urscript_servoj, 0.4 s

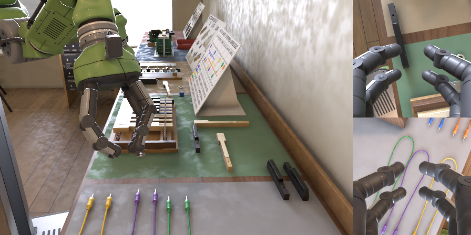R joints 61 -28 91 57 135 109 -108, 286 -651 260, 9 -52 -85, -99 -17 0, 17, tips 19 -16 147, 18 16 146, -18 16 146, -18 -16 147. L joints -18 -47 74 77 112 123 -56, 403 206 108, 19 39 -90, 90 -44 -1, 26, tips 18 21 147, 18 -21 147, -18 -22 147, -18 22 147. Torso joints 760. Base. Camera 250 -1051 486, 25 87 -42, 96 -28 0
servoj([1.0560, -0.4838, 1.5798, 0.9976, 2.3546, 1.8986, -1.8826]) # right
rq_move(221) # right
set_thumb([0.019, -0.016, 0.147]) # right
set_index([0.018, 0.016, 0.146]) # right
set_middle([-0.018, 0.016, 0.146]) # right
set_ring([-0.018, -0.016, 0.147]) # right
servoj([-0.3115, -0.8284, 1.2953, 1.3387, 1.9536, 2.1389, -0.9764]) # left
rq_move(201) # left
set_thumb([0.018, 0.021, 0.147]) # left
set_index([0.018, -0.021, 0.147]) # left
set_middle([-0.018, -0.022, 0.147]) # left
set_ring([-0.018, 0.022, 0.147]) # left
set_torso([0.760])
set_base([0.000, 0.000, 0.0000])

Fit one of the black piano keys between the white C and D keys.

servoj([1.0560, -0.4808, 1.5698, 1.0057, 2.3539, 1.8992, -1.8829]) # right
set_thumb([0.019, -0.017, 0.147]) # right
set_index([0.018, 0.016, 0.147]) # right
set_ring([-0.018, -0.016, 0.146]) # right
servoj([-0.1399, -0.7544, 1.2109, 1.2796, 1.9480, 2.0806, -0.8424]) # left
rq_move(202) # left
set_thumb([0.018, 0.021, 0.146]) # left
set_ring([-0.018, 0.022, 0.146]) # left
set_torso([0.762])
set_base([0.000, 0.000, 0.0001])
